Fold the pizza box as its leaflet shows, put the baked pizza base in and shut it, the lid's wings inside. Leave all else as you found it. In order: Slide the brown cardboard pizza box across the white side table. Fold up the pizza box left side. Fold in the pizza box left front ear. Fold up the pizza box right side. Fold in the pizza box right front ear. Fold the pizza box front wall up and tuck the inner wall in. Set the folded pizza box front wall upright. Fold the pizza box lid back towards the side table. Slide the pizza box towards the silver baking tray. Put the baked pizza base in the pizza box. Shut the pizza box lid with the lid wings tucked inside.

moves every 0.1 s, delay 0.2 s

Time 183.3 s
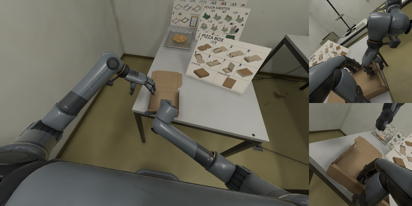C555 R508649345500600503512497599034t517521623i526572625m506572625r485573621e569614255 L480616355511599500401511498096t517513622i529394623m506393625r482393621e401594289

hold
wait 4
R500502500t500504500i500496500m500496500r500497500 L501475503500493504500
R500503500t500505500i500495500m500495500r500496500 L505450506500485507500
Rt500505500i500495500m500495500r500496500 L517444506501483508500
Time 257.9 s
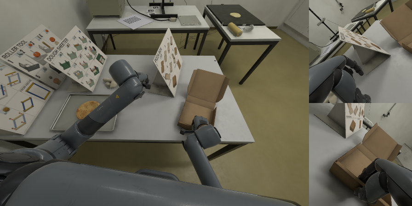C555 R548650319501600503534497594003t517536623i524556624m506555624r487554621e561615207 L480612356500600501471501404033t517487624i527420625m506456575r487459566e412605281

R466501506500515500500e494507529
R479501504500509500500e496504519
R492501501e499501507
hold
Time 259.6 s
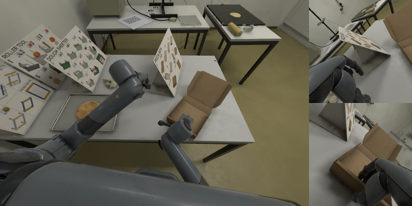C555 R532650322501600503555497584031t517523624i526571625m506569624r486567620e557618220 L480612355500600501471501404033t517487624i527420625m506456575r487459566e412605281

hold
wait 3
R500497500
R500481500e510501511
R500463501e513501519
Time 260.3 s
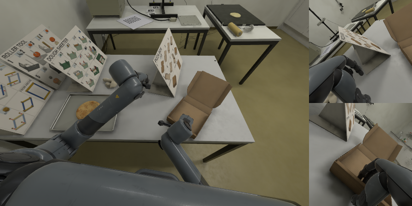C555 R532650322501600503555497584037t517520624i526573625m506573624r485573621e557618220 L480612355500600501471501404033t517487624i527420625m506456575r487459566e412605281

R504453506e514501528
R508453510e508501531
R506470507499500500500e502500521
R502489503
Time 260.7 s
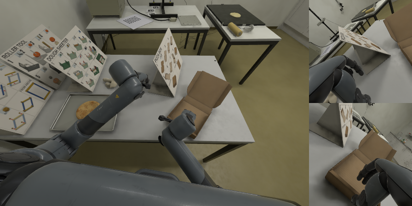C555 R533637323501600503555496584037t517520624i526573625m506573624r485573621e562619227 L480612356501600501471501404033t517487624i527420625m506456575r487459566e412605281

hold
hold
hold
Re521496511
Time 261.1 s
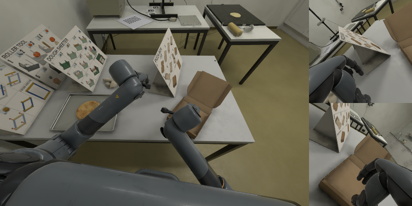C555 R535629325501600502555497584037t517520624i526573625m506573624r485573621e562619233 L480612355501600501471501404033t517487624i527420625m506456575r487459566e412605281

Re540491522
Re546485527
Re544481528
Re541477529
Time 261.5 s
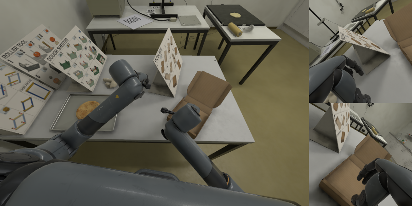C555 R534629325502600503555497584037t517520624i526573625m506573624r485573621e571617237 L480612355501600501471501404033t517487624i527420625m506456575r487459566e412605281

R499499500e538474530
Re534472530
Re531468530
Re527466529
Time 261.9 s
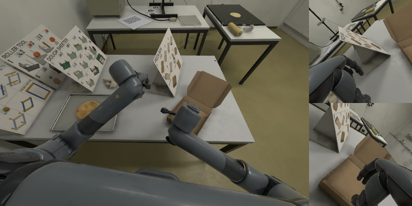C555 R534629325502600503555497584037t517520624i526573625m506573624r485573621e588607250 L480612355501600501471501404033t517487624i527420625m506456575r487459566e412605281

Re523464528
Re520462528
Re516460528
Re513460527
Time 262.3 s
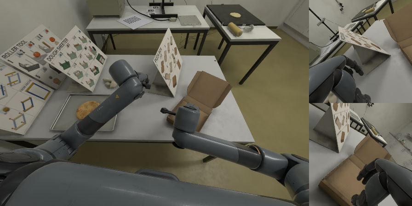C555 R534629325502600503555497584037t517520624i526573625m506573624r485573621e600593262 L480612355500600501471501404033t517487624i527420625m506456575r487459566e412605281

Re509459526
Re505458525
Re502457524
Re499459522
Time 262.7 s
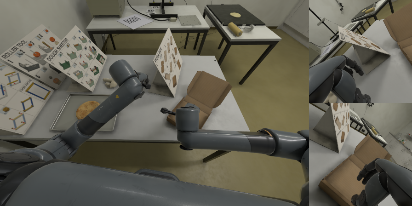C555 R534629325501600503555497584037t517520624i526573625m506573624r485573621e605575274 L480612355500600501471501404033t517487624i527420625m506456575r487459566e412605281

Re499471514
Re499487506
R501500500
R501500500
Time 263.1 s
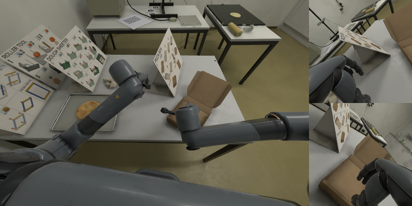C555 R534629325501600503555497584037t517520624i526573625m506573624r485573621e605560283 L480612355500600501471501404033t517487624i527420625m506456575r487459566e412605281

hold
hold
Le486489508
Le474478514
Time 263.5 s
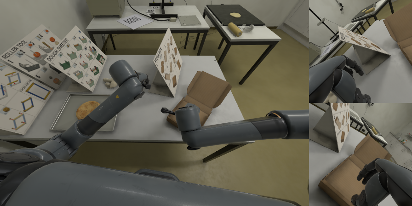C555 R535629325501600502555497584037t517520624i526573625m506573624r485573621e605559283 L480612355500600501471501404033t517487624i527420625m506456575r487459566e412605281

Le471472515
Le473469515
Le476468514
Le479467513
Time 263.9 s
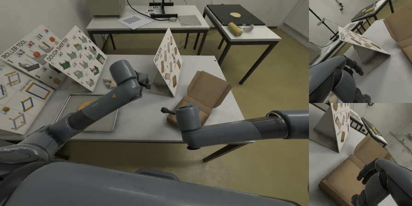C555 R535629325501600502555497584037t517520624i526573625m506573624r485573621e605559283 L480612356500600501471501404033t517487624i527420625m506456575r487459566e403597286

Le482467512
Le489479508
hold
hold
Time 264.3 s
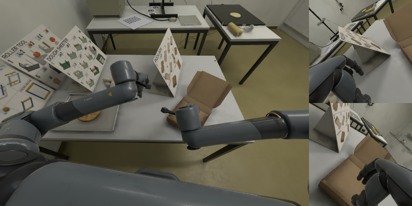C555 R535629325501600502555497584037t517520624i526573625m506573624r485573621e605559283 L480612356500600501471501404033t517487624i527420625m506456575r487459566e394583292

hold
hold
R477499504499490499500 L476499499495490493500
R455498508499480498500e474502526 L453498498490480486500
R445496509499477497500e468499530 L443497498488477483500
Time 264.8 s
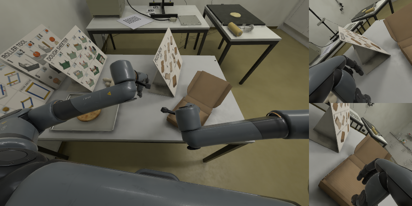C555 R535629325501600502555497584037t517520624i526573625m506573624r485573621e605559283 L480612355500600501471501404033t517487624i527420625m506456575r487459566e393581292

R445496509498477496500e467498527 L443496498488477483500
R447497509498477497500e466498524 L445496498487476484500
R448497509498476498500e466497521 L446497497487476484500
R447497509498476498500e465495519 L445497497488477484500
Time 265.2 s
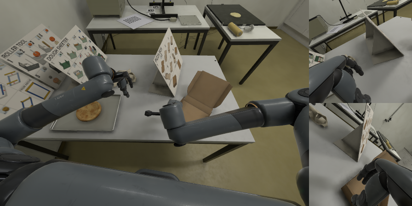C555 R514628329506600501525498597037t517520624i526573625m506573624r485573621e593559295 L460611354526596488501488401033t517487624i527420625m506456575r487459566e381577275

R445496510499476498500e464494518 L444497497488477484500e495505464
R445497510499476498500e464494515 L443498497487476483500
R446497510498477497500e463494513 L444498496487476483500
R447496510498477498500e462494510 L446497496488477484500
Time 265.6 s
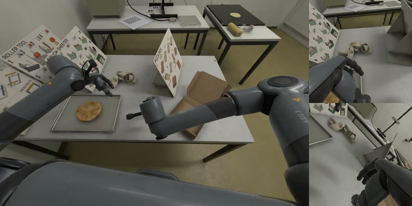C555 R490627333510600501490500600037t517520624i526573625m506573624r485573621e577557304 L437609353553583486529466411033t517487624i527420625m506456575r487459566e375576258

R446497510498476498500e462494508 L446498495487477484500
R446497510498476498500e461494506 L446498495487477484500
R446498510498477498500e459495503 L446499495487477484500
R446497511499477498500e458495500 L447498494488477484500
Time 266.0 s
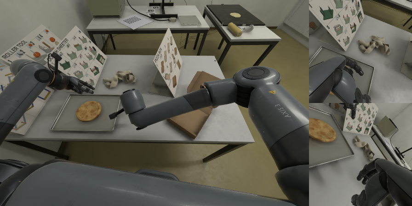C555 R467626337514599502456505590037t517520624i526573625m506573624r485573621e560554309 L414607351576564495546441434033t517487624i527420625m506456575r487459566e376580248

R450499510499477498500e458497497 L451500494488478485500
R460512507499481499500e463505494 L459513495490482487500
R471523506499487500500 L470523497493487491500
R486519503 L486519499496493495500
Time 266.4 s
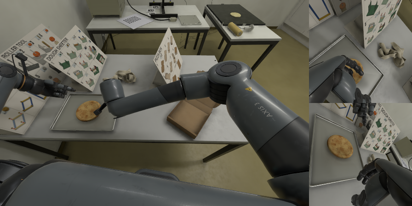C555 R444625341518598504429510569037t517520624i526573625m506573624r485573621e541552309 L392605349588544514546419463033t517487624i527420625m506456575r487459566e377581244

L496506500
R502501501501500501500
L501499499
hold
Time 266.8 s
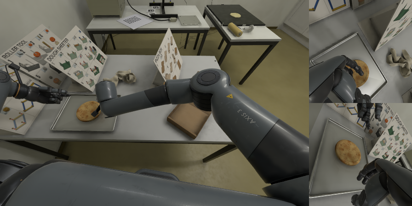C555 R436632342518598506421511560037t517520624i526573625m506573624r485573621e533556306 L384613349590537522542413475033t517487624i527420625m506456575r487459566e378583244

hold
hold
hold
R501500500
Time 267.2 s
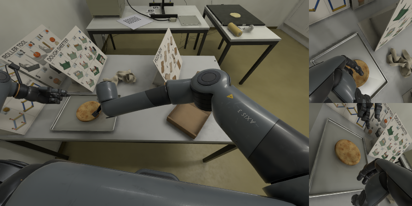C555 R436632343518598506421511560037t517520624i526573625m506573624r485573621e533556307 L383613349590537522542413475033t517487624i527420625m506456575r487459566e378582244

hold
hold
hold
Lt512502500i501488500m500502503r500501504
Lm500498507r500499506
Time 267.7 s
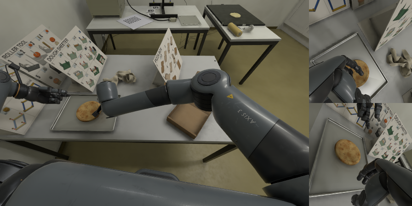C555 R437632343518598506421510560037t517520624i526573625m506573624r485573621e533556307 L383613349590537522542413475033t517487624i527420625m506456575r487459566e378582244

Lt512501500i501488499r500499506
Lt512501499i501488498m500497507r500498506
Lt512501499i501488498m500497507r500498506
Lt512501498i501488497m500496507r500498506
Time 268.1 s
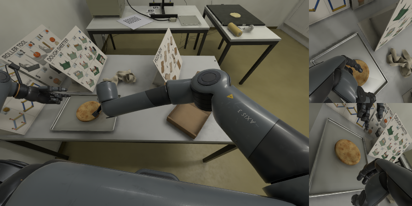C555 R437632343518598506421510560037t517520624i526573625m506573624r485573621e533556307 L383613349590537522542413475041t530489624i528408625m506455581r487459572e378582244

Lt512500498i501488497m500496507r500497506
Lt512500497i501488496m500495507r500497506
Lt512499497i501488495m500495506r500496506
Lt511499497i501489495m500494506r500496506
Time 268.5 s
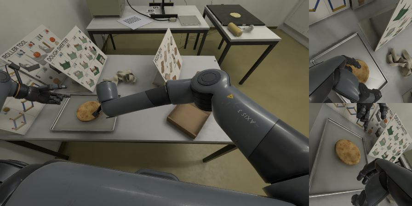C555 R437632343518598506421510560037t517520624i526573625m506573624r485573621e533556307 L383613349590537522542413475052t545490622i529392621m506451590r487456580e378582244

Lt511499496i501489494m500494506r500496506
Lt511499496i501489494m500494506r500495506
Rt508508500i501509500m500493500r501492500 Lt511499495i501492494m500493506r500495506
Rt513515500i501512501m500492499r501490498 Lt511499495i501494495m500493505r500494506
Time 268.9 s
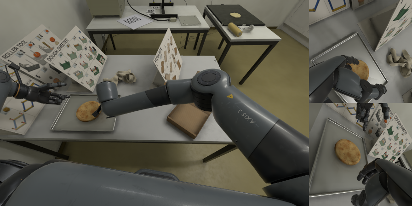C555 R437632343518598506421510560037t517520624i526573625m506573624r485573621e533556307 L383613349590537522542413475062t559489617i531378615m506444598r487451587e378582244

Rt513526492i501512500m500489496r501489497 Lt511498494i501496496m500492505r500494506
Rt512527489i501512499m500489495r501489496 Lt510498494i500495496m500492505r500494505
Rt510526487i501512499m500489495r501489496 Lt510498494m500492504r500493505
Rt507523483i501512498m500490494r501490495 Lt510498493i501496496m500491504r499493505
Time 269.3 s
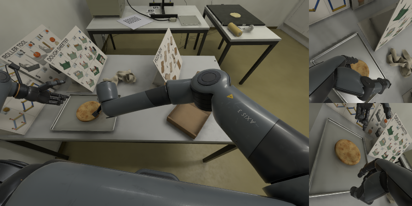C555 R437632343518598506421510560019t530539621i527585625m506563622r486563619e533556307 L383613349590537522542413475067t573487611i531372612m506435605r486444595e378582244

Rt505521482i501512498m500490494r501490495 Lt510498493i501496496m500491504r499493505
Rt503518483i501512497m500491494r501490494 Lt509497493m500491503r499492504
Rt502514487i501510497m500491493r501491494 Lt509497492m500490503r499492504
Rt502511491i501508498m500491493r501491493 Lt509497492i501496496m500490502r499492504
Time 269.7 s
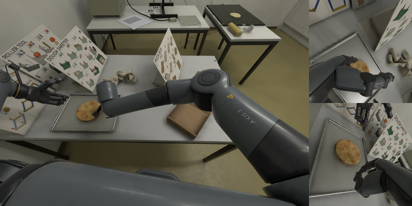C555 R437632343518598506421510560000t539567601i529600623m506550615r487550613e533556307 L383613349590537522542413475071t586485603i532370610m506424610r485436601e378582244

Rt502508494m500492493r501492493 Lt508497492m500490502r499491503
Rt503504497i500503499m500492492r501492493 Lt508496492m500490501r499491503
Rt503502498i500504499m500493492r501493492 Lt507496491i500496496m500490501r499491502
Rt503501498m500493492r500493492 Lt507496491m500489500r499490502
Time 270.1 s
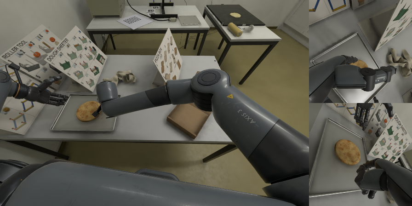C555 R437632343518598506421510560000t542580590i530610621m506540606r488538605e533556307 L383613349590537522542413475074t596481593i532369609m506412613r485425606e378582244

Rt502501495m500494491r500493492 Lt507496491m500489500r499490501
Ri500504498m500494491r500494492 Lt506496491i500496496m500489499r499490501
R500499499t502501496i500505498m500495491r500494491 Lt506495490m500489499r499490500
Rt502501497m500497492r500495491 Lt505495490m500491499r499490500
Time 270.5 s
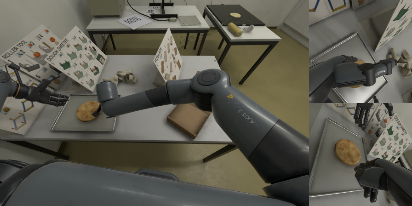C555 R437632343518598506421510560000t546582586i530614620m506531596r488530595e533556307 L383613349590537522542413475076t605476582i532369609m506398614r484413608e378582244

Rt502501497i500503498r500496492 Lt505495490i500496496m500493500r499490499
Rt502501497m500500495r500498494 Lt505495490m500495500r499490499
Rt502501497m500500496r500500495 Lt504495490m500495500r499492499
R498505500t502501498i500503498m500501496 L500505500t504495490i501496496m500496500r499494500
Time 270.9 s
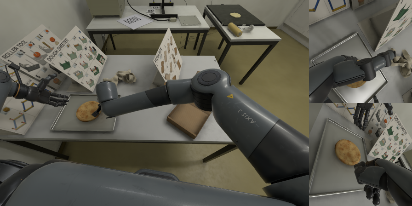C555 R436632343518598506421510560000t548583582i530618618m506528586r489524584e533556307 L383613349590537522542413475075t612470569i532368608m506387613r482401608e378582244

R494515501t502501498m500501497r500501497 L498514501t503495489m500496500r500496501
R494516501t502501498m500501497r500501497 L497516502t502495489m500497501r500496501
R496508500t502501498m500501497r500501497 L498508501i500496496m500497501r500496501
R500502500500500500500t502501498m500501497r500501497 Lt501498496m500497500r500496500
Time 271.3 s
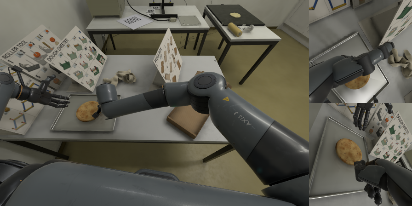C555 R435636343518598506421511560000t551584579i530616619m506529582r489524579e531558306 L383616349590537522542413475072t617463556i532367607m506382613r482393608e378583245

Rt502501498m500501497r500501497 L501499499m500496500r500496500
Rt502501498m500502497r500501497 Li500496496m500496500r500496500
Rt502501498m500502497r500501497 Lm500496500r500496500
Rt502501497m500502497r500501497 Lm500504504r500504504
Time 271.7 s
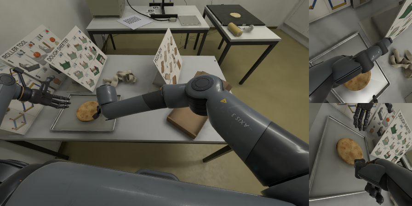C555 R435637343518598506421511560000t553585577i530616619m506530578r488526575e530559305 L383617349590537522542413474072t618461551i532366606m506378614r481388609e379584245

Rm500502497r500501497 L500500500i501496496m500498501r500504504
Rt501501497m500502497r500502497 Lm500495499r500495499
Rt501501497m500502497r500502497 Li501496496m500492497
Rt501501497m500502497r500502497 Li501496496m500494498r499491497
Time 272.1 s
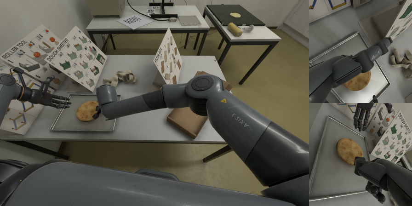C555 R435637343518598506421511560000t555586574i530616619m506533574r488527572e530559305 L383618349590537522542413475074t618461551i532364604m506376616r481389612e379584245

Rt501501497m500502497r500502497 Li501496496m500495499r500495499
Rt501502497m500502497r500502497 Li501496496m500496499r500496499
Rt501502497m500502497r500502497 Li501497496m500496499r500496499
Rt501502497m500502497r500502497 Li501497496m500496498r500496499
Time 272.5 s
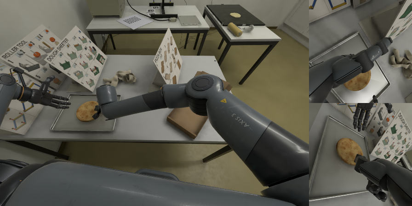C555 R435637343518598506421511560000t557588570i530617619m506535570r488530568e530559305 L383618349590537522542413475081t618461551i533359599m506368613r480379609e379584245

Rm500502498r500502497 Li501497496m500496498r500497499
Rm500503498r500502498 Lm500496498r500497499
Rm500503498r500502498 Li501497496m500497499r500497499
Rr500502498 Li501497496m500497499r500497499
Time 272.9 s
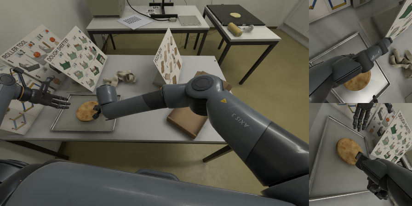C555 R435637343518598506421511560000t558590567i530617619m506538566r488532564e530559305 L383618349590537522542413475084t618461551i533357597m506363611r480375608e379584245

Rr500502498 Lm500497499r500497499
Rr500502498 Lm500497499r500497499
Rr500502498 Lm500497499r500497499
Rr500503498 Lm500497498r500497499
Rr500502499 Lm500496498r500497499
Lm500496497r500497499
